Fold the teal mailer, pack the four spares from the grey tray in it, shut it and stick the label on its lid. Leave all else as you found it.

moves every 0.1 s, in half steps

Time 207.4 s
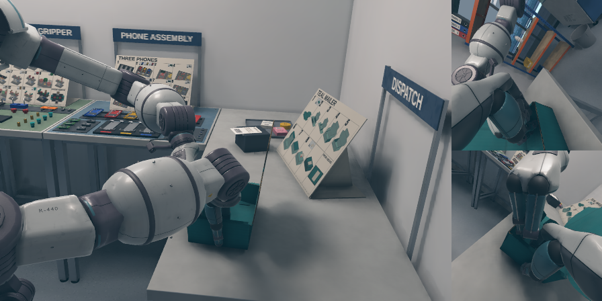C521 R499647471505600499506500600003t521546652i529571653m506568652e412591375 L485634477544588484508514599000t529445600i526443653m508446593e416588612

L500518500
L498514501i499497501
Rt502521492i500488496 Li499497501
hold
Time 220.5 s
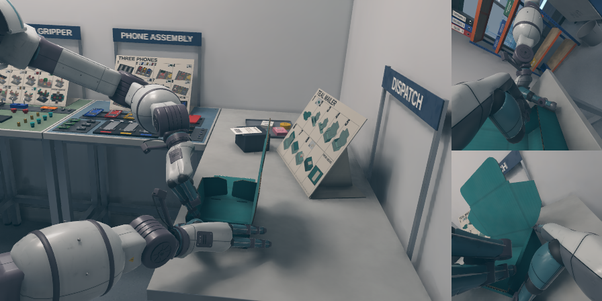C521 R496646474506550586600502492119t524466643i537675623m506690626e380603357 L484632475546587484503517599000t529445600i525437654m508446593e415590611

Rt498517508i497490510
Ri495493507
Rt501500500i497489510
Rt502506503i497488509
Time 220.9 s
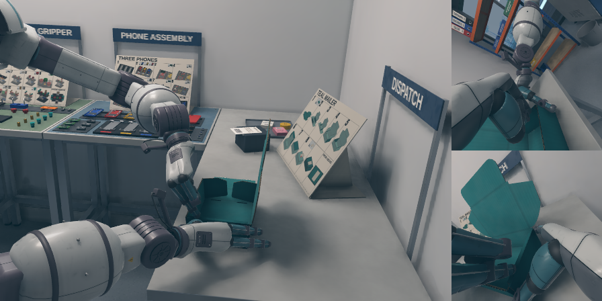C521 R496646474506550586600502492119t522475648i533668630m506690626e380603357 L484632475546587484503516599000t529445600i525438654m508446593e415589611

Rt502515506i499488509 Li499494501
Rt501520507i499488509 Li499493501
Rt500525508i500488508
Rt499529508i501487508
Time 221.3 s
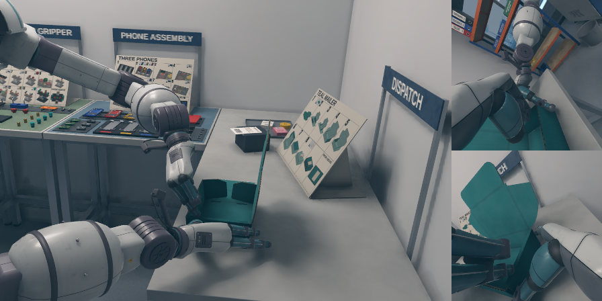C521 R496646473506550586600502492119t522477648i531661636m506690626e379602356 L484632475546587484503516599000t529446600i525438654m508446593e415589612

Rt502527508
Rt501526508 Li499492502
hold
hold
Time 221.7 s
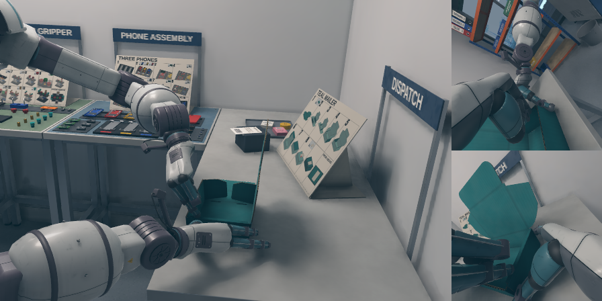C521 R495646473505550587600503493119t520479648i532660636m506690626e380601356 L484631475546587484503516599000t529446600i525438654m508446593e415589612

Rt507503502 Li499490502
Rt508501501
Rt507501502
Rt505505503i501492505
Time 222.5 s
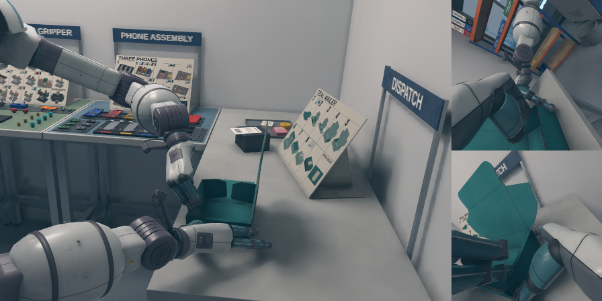C521 R496646473506550587600502492119t522475648i532657638m506690626e380602356 L484632475546587484503516599000t529446600i525438654m508446593e415589612

Li499490502
hold
hold
L504538499
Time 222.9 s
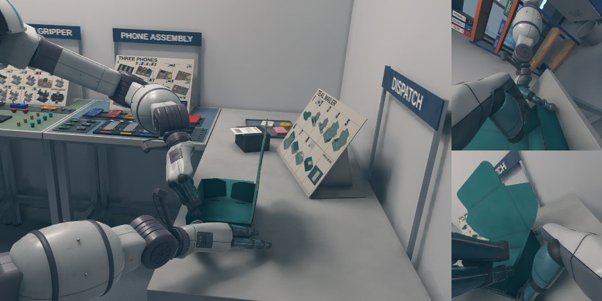C521 R496646473506550587600503492119t515476647i532657638m506690626e380602356 L484632475546587484503516599000t529445600i525437654m508446593e415589612

L504532499
L504526499
L505522496
L505520496
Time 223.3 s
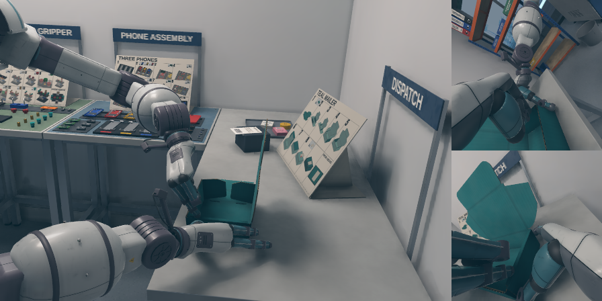C521 R496646473506550587600503492119t515476647i533657638m506690626e380602356 L484631475546588485503515599000t529445600i525438654m508446593e416589611

hold
Li499491502
hold
hold
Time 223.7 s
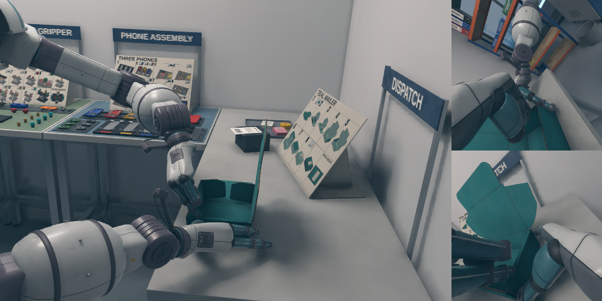C521 R496646473505550587600503492119t515476647i533657638m506690626e380602356 L484632475545588486503515599000t529445600i525438654m508446593e416589611

Rt499489494i500500501
Rt499484491i500500501
Rt499485491i500499500
hold
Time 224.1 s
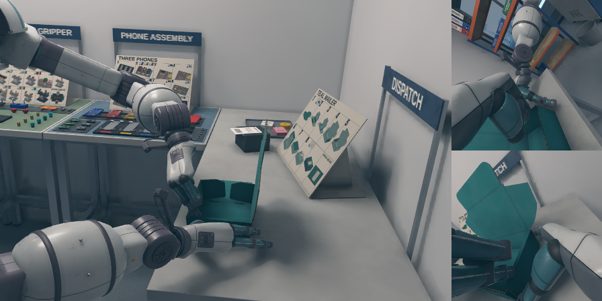C521 R497646473506550586600502492119t514462639i533659637m506690626e380602357 L485632475545588486503515599000t529445600i525438654m508446593e416589611

Rt500499499
Rt500502502
Rt500503502
hold
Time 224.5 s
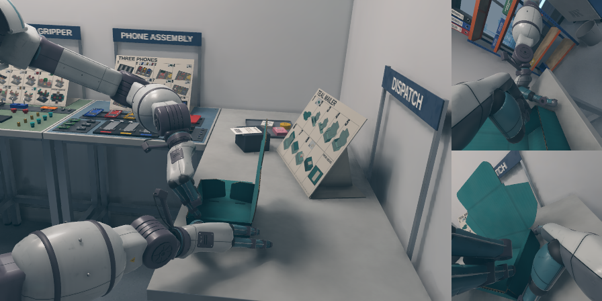C521 R497646474506550586600502492119t514463639i533658637m506690626e380603357 L485632475545588486503515599000t529445600i525438654m508446593e416589611

Li499492502
hold
Li499492501
Li499493501
L501520502
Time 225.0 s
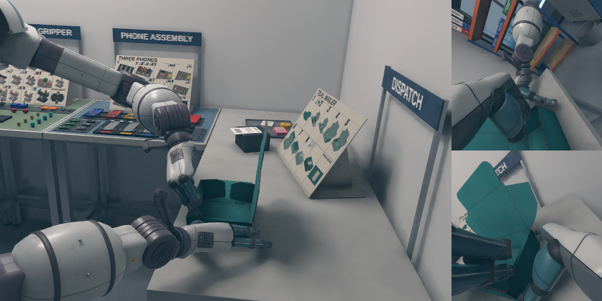C521 R497646474506550586600502492119t514463639i533658637m506690626e380603357 L484632475545588485503515599000t529445600i525438654m508446593e416589611

R500500503501502504500 L501520504493500504500
R498496504502504509500 L502522506484500503500
R498496504500504510500 L502522509480500504500
R499496506500504510500 L502522509480500504500
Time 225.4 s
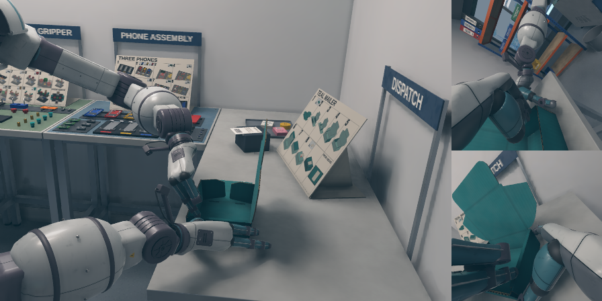C521 R496645474505550587599508489119t514463639i533659637m506690626e379604358 L484632476544586475502527596000t529445600i525436655m508446593e413591614

R499496506502504509500 L504524507480500504500
R501496504502504509500 L505524506480500504500
L502524506480500504500i500495501
L502524506483500504500i500496500
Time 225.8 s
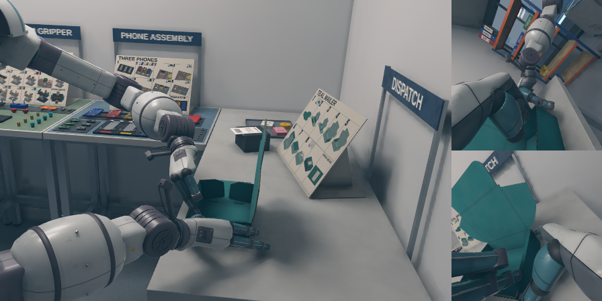C521 R496644475505549587598513487119t514463639i533659636m506690626e379605359 L484632476542582462502541591000t529445600i525435655m508446593e408593618

Rt500501500 L504522505490500503500
Rt499502501 Li500498500
Rt499504502
Rt497505503 Li500499500
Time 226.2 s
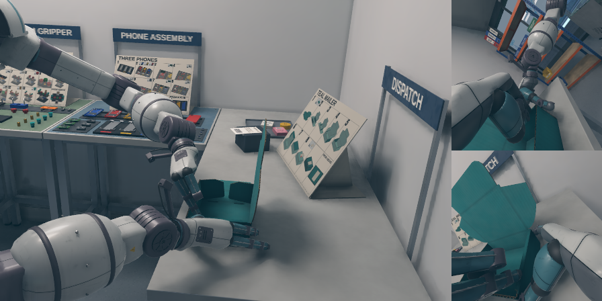C521 R496644475505549587598513487119t513465640i533659636m506690626e379605358 L485632477542581459501544590000t529445600i525435655m508446593e406594619

Rt495510505
Rt497522510 Li500500499
Rt498527511 Li500502499
R503502500500502500500t499528510
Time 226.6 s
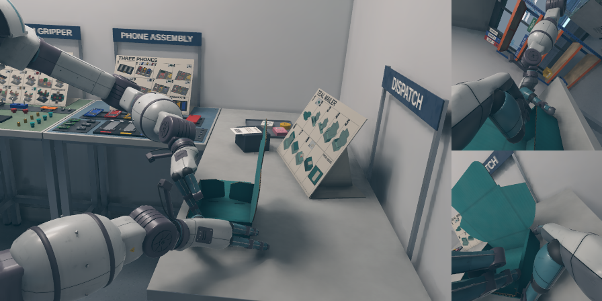C521 R496644475504549587598513488119t507478647i533660636m506690626e379605358 L485632477542581459501545590000t529445600i525436655m508446593e406594619

Rt499529508 Li500502499
Rt497530506
hold
Rt502524506
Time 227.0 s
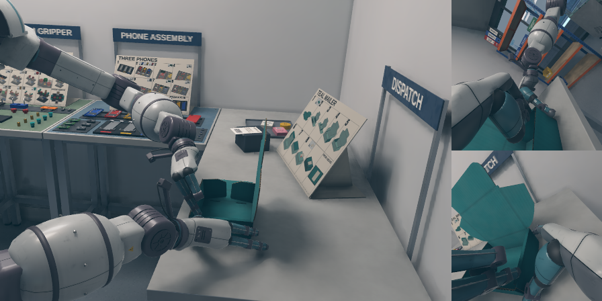C521 R495644474504549587598514487119t500490648i534662634m506690626e378605358 L485632477542581459501544590000t529445600i525437655m508446593e406594619

Li500501499
hold
hold
L497520500
L497518503
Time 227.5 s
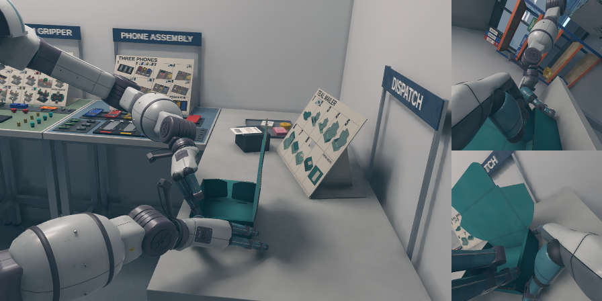C521 R495644474504549587598514487119t501492649i534662634m506690626e379605358 L485632477542581459501544590000t529445600i525437654m508446593e406594619

L497516503
L497514503
hold
L498514501
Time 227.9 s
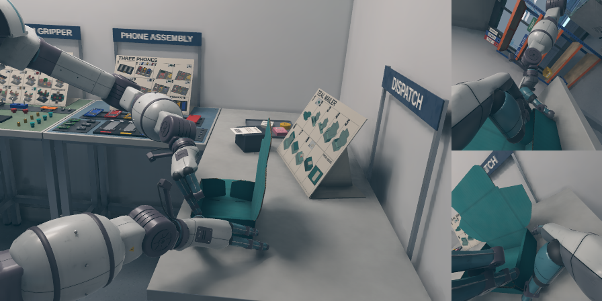C521 R495644475504549587598514487119t502494650i534661635m506690626e378605358 L485632478542581459501544590000t529445600i525437654m508446593e406594619

Rt502518504
Rt500518504 Li500502499
Rt499520503
Rt499521503
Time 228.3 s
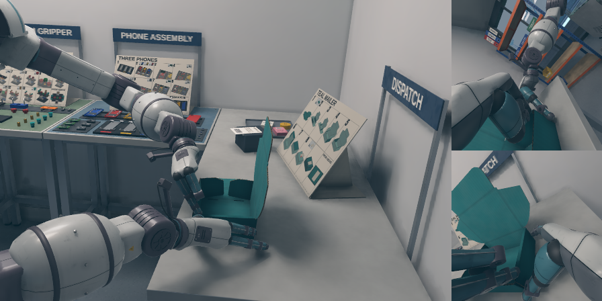C521 R495644475505549587598514487119t501500652i533657638m506690626e378606358 L485632478542581459501544590000t529445600i525437654m508446593e406594619

hold
hold
Rt499518502
Rt499519501
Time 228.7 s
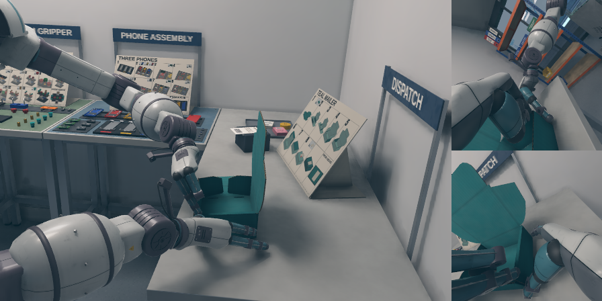C521 R495644475505549587598514487119t500509653i533657638m506690626e378606358 L485632478542581459501544590000t529445600i525437654m508446593e406594619

R506500492t521483500i497469515m500461525
R504486471i497457517m500435529 L500516500
R502470449499498498500i498462512m500441519 L501518502i500501499
R499466436497496497500i499478503m500468504e495436450
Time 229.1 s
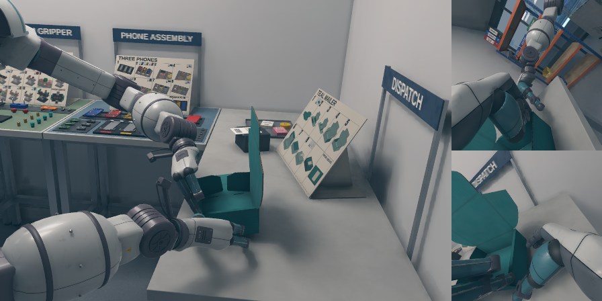C521 R496641469505549587598513487111t520492653i530617654m506629654e377601354 L485633478542581459502544590000t529445600i525438654m508446593e406594619

R505468434496492495500i500487500
R518472436491484492500i500489500m500493500 Li500501499
R530472442487476487500i500489500m500492500
R532476451485472484500i500489500m500490500 Li500500499
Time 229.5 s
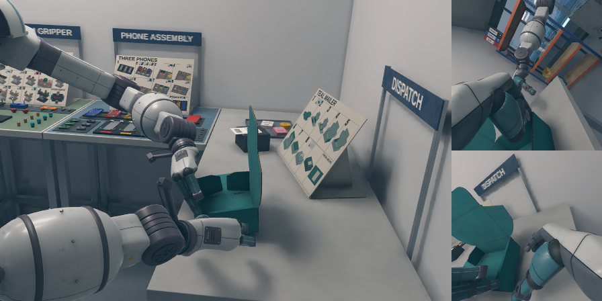C521 R499634454498556583600504500095t521490653i530598654m506613655e379587347 L485633478542581459502544590000t529445600i525438654m508446593e406594619

R528478459483470483500i500489500m500489500
R520482474483470483500i500490500m500489500
R514486486483470483500i500496500m499489500
R511490494483470483500i500496500m499489500
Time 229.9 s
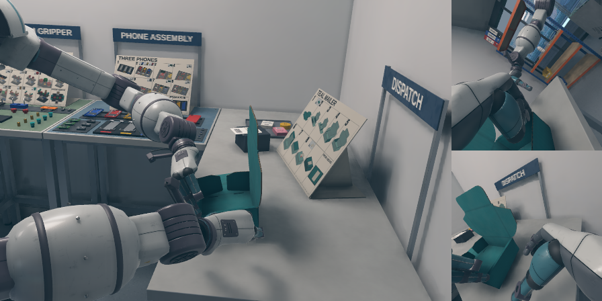C521 R502631449488567574597493522083t521490653i530588654m506599655e383588348 L485633478542581459502544590000t529445600i525437654m508446593e406594619

R510490500483470483500i500496500m500489500
R508492501485472484500m500489500
R507494502483472485500m500495500
R506494501482470484500m500495500
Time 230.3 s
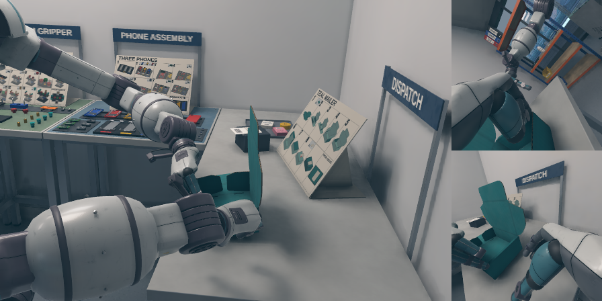C521 R503629449483577561589485544075t521490653i530584654m506588655e388589352 L485633478542581459501544590000t529445600i525437654m508446593e406594619

R506492501483470483500t500507501i500497499m500499499
R507494502483470483500t500502500i500500501m500498500
R507492502483470483500t500503500i500501501m500498500
R505492506483472485500t500504499i500501500e531484516
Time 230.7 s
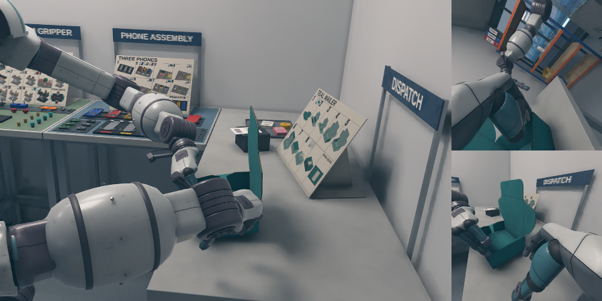C521 R504628448481585549576481562070t521494653i530584655m506585655e394588356 L485633478542581459502544590000t529445600i525437654m508446593e406594619

R503492510483472485500t500508500m500499500e533484515
R504492515483470483500t500510500e532486518
R502498519482470484500t500510500
R505492525483470483500t500511500
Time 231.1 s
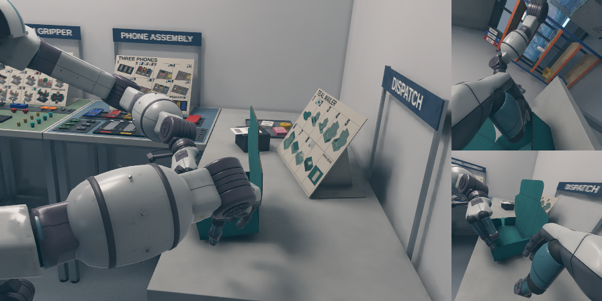C521 R504626451484593532556482581056t522507653i530584654m506584654e400585359 L485633478542581459502544590000t529445600i525437654m508446593e406594619

R503496529483472483500t500511500
R502496532482472484500t500511500
R501494533483470485500t500511500
R502494532485470484500t500511500
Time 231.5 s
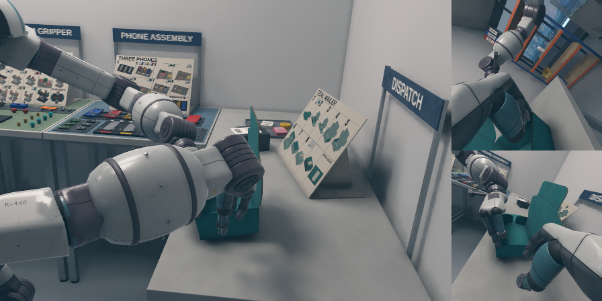C521 R504625457491598517535487593043t522521653i530584654m506584654e407583365 L485633478542581459502544590000t529445600i525437654m508446593e406594619

R502496532483470483500t500511500
R501496533482472484500t500506500
R500498538482472484500t499506500
R500502557486474486500t500508498i500495499m500498499
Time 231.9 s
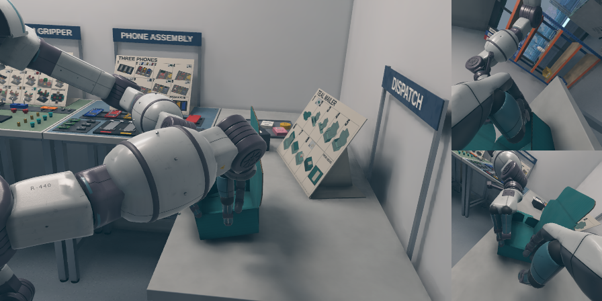C521 R505624463500600505516495599034t522529654i530584654m506584654e414581370 L485633477542581459502544590000t529445600i525437655m508446593e406594619

R501508574488480489500t500502500i500500501m500501500e537494542
R502526568492488494500m500501500
R502546553t500498501 Li501502499
R500562528
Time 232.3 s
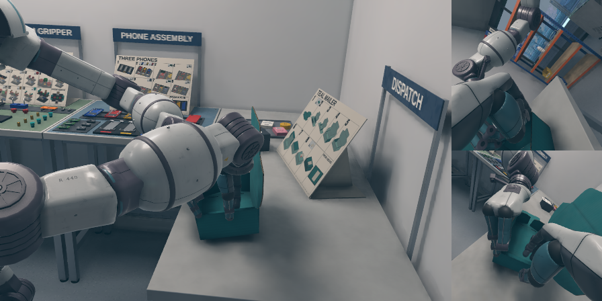C521 R505630477505600499505501600032t521531653i530584655m506584654e420582379 L485633477542581459502544590000t529445600i525436655m508446593e406594619

R501566507i500500499
R500570500
R500566500
R502542499 Li500503498
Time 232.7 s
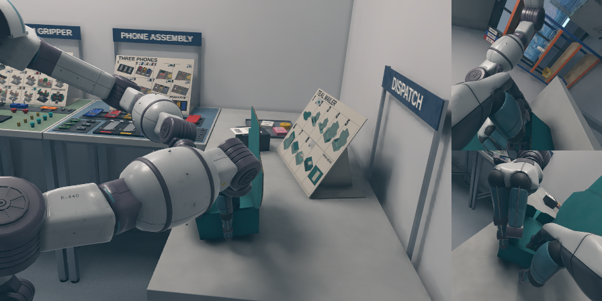C521 R505645477505600499506500600032t522531654i530584654m506585654e418589381 L485633477542581459501544590000t529445600i526436655m508446593e406594619

hold
R501502502
Li500499500
hold
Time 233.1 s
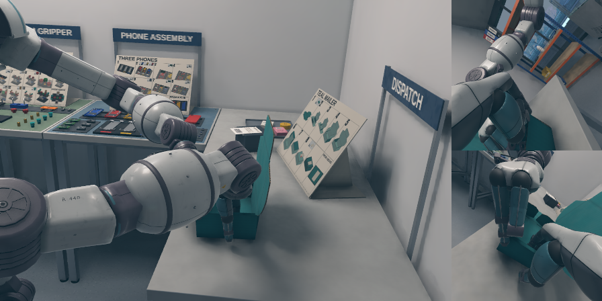C521 R505646478505600499506500600032t522531654i530584654m506585654e418590382 L485635478541582460501544590000t529446600i526440654m508446593e406594619

Li500499500
R497502500
R494500499 L497502497
R494498499
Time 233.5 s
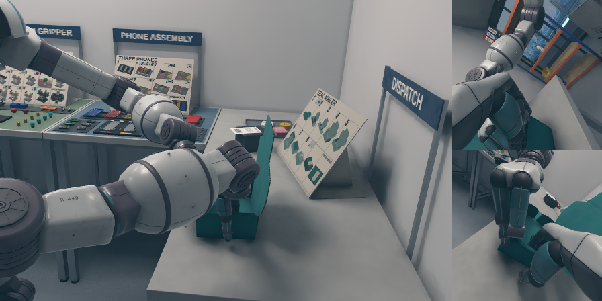C521 R504645478505600500506500600032t522531654i530584654m506585654e417590381 L485635478541582460501544590000t529446600i526440654m508446593e406594619

hold
hold
hold
Rt500498499i500502500m500502500 L497472500
L493442501
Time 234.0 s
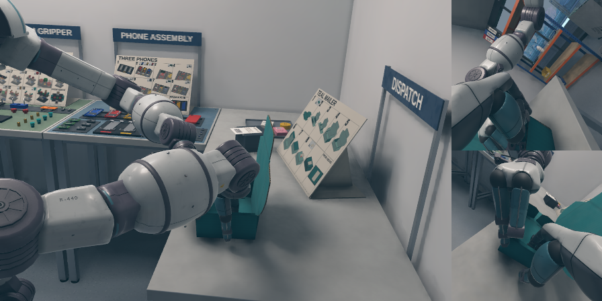C521 R504645477505600500506500600032t522531654i530584654m506585654e417590381 L485634477541582460501544590000t529446600i526440654m508446593e406594619

Rt500499500m500501500 L492426522
R498494501e503492497 L492430548e487456544
R501458507e511478494 L492440576e474450560
R504416515e517464496 L495452595501502504500
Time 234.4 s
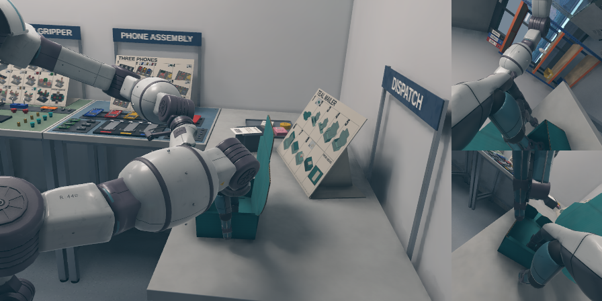C521 R504644478505600500506500600036t521530653i530586654m506586654e418587380 L483619484542582460501543590000t529446600i526440654m508446593e404585628

R503406529500502500500e522464505 L501470605504502507500
R500420544501506502500e523472512 L509482609506502511500
R499458555504520502500 L514496610507502512500
R500490557507532499500 L520500610509502514500
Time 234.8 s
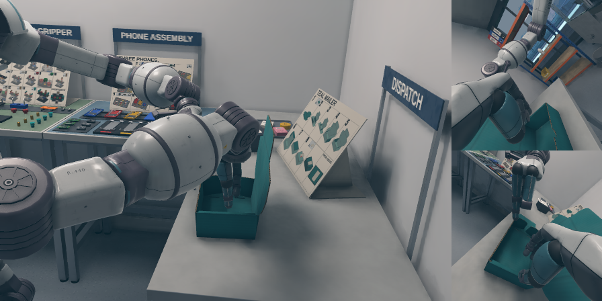C521 R504625486505600501513499599035t521530653i530586654m506586654e422582382 L484613509536585463500540592000t529446600i526440654m508446593e395578639

R499510552509536498500 L520502610509502514500
R497520547509536498500 L519502609509502514500e475474526
R495538538506532498500 L520504607511502514500e482472522
R494558531504524499500 L525506606511502514500e490476516
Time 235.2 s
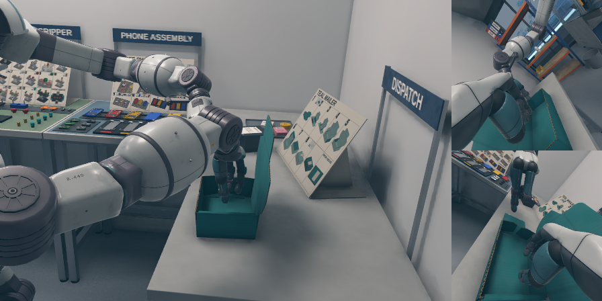C521 R504629497506600504538494592035t521530653i530586654m506586654e421586384 L488613533528591468498534594000t529446600i526440654m508446593e389573645

R497576515504514499500 L532518606511502517500e502484506
R501578504 L541524601514502520500e516486495
R502568499 L544536596515502521500e529492484
R499552498 L546544589518502522500e539496476
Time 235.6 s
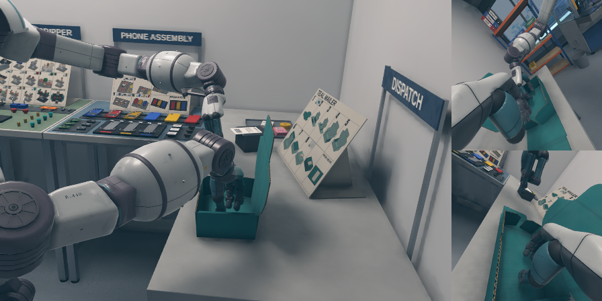C521 R504644499506600505543492590035t521530653i530586654m506586654e418594386 L495618554515596476496525597000t529446600i526440654m508446593e391570645

R499540498499500498500 L548552587518502522500e550500467
R500530500 L547550580516502520500e554498461
R500524500 L532534552511502514500
L515516519
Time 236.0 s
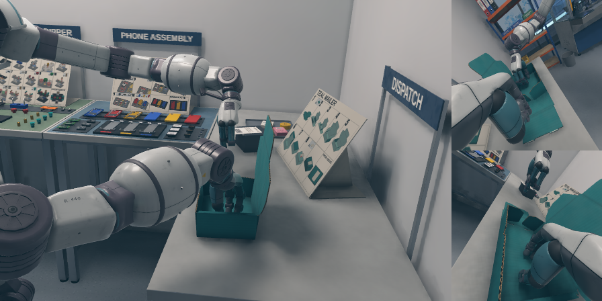C521 R504648499507600504543493590036t522530653i530586654m506586654e417594387 L503627570502599484495516599000t529446600i526440654m508446593e400570638

hold
hold
hold
R500522500
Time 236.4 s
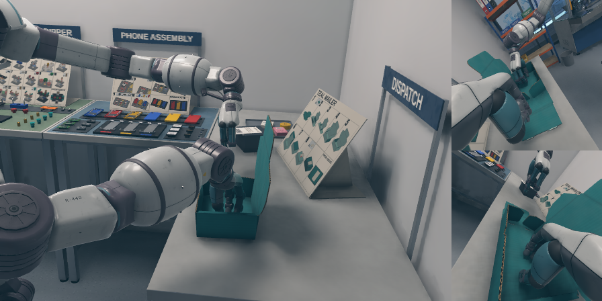C521 R504648499507600504543494590035t521530653i530586654m506586654e418594387 L503628571501599486495514599000t529446600i526440654m508446593e400570638

Rt500499501 L506502501
L510504502
hold
Rt501498501
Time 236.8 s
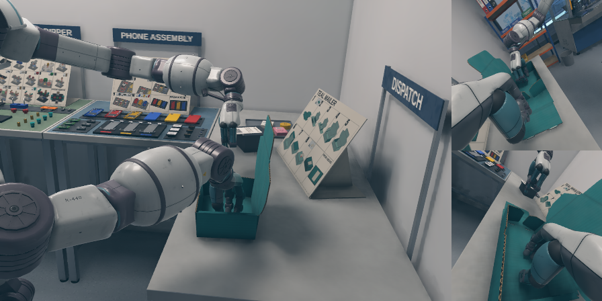C521 R504648499507600503543494590035t521530653i530586654m506586654e418594387 L503628571501599486495514599000t529446600i526440654m508446593e401571638

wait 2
Li500498501
Lt500499513i498485504
Lt497514540i496468505
Lt492546551i496448501
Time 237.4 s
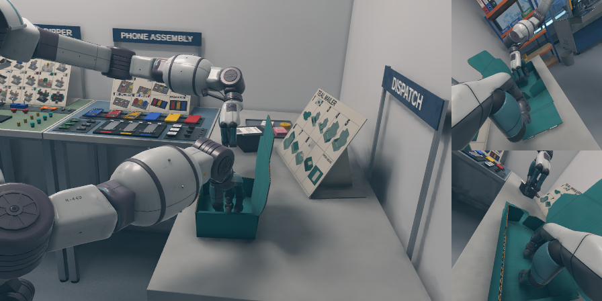C521 R504648499507600503543494590035t521530653i530586654m506586654e418594387 L503628571501599486495514599000t528447618i524424658m508446593e401570638

Lt494561536i498452497
Lt497549512
Rt501497500 Lt499525499i500483496
Lt499511497
